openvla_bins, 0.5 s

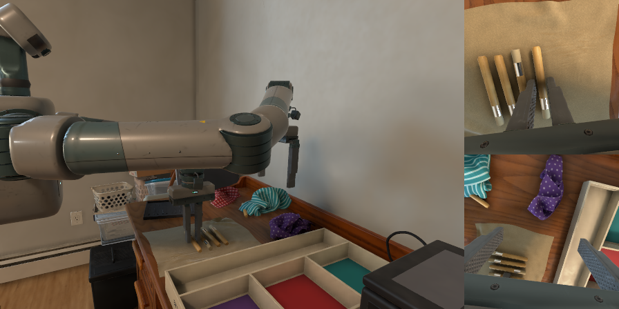R 134 73 835, -2 98 18, 52 16 -84, 128. L -121 254 822, -2 98 18, -88 7 -47, 20. Base. Camera 423, 2 -98 -18

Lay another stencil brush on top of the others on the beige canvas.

128 128 128 128 128 128 255 128 120 125 128 128 128 39 128 128 128
